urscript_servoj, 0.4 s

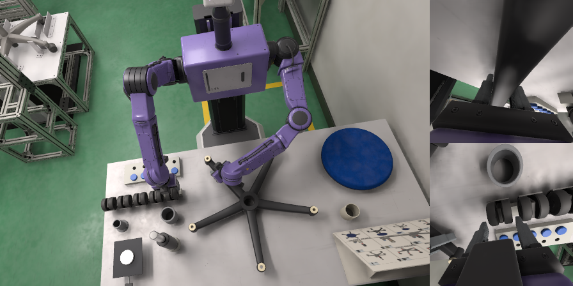R joints 140 8 -7 105 8 -42 2, 478 -323 100, -4 0 -100, 1 -100 0, 61. L joints 73 5 84 71 -45 -85 -60, 401 -114 27, -45 -33 -83, 59 -80 -1, 36. Torso joints 656. Base. Camera 862 -68 1211, -45 -3 -89, 13 99 -9
servoj([2.4353, 0.1366, -0.1262, 1.8348, 0.1389, -0.7314, 0.0404]) # right
rq_move(90) # right
servoj([1.2674, 0.0936, 1.4634, 1.2365, -0.7804, -1.4872, -1.0515]) # left
rq_move(157) # left
set_torso([0.656])
set_base([0.000, 0.000, 0.0000])

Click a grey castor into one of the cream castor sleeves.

servoj([2.3964, 0.1428, -0.1223, 1.8232, 0.1309, -0.6994, 0.0297]) # right
servoj([1.2655, 0.0958, 1.4655, 1.2385, -0.7840, -1.4841, -1.0590]) # left
rq_move(255) # left
set_base([0.000, 0.000, 0.0003])
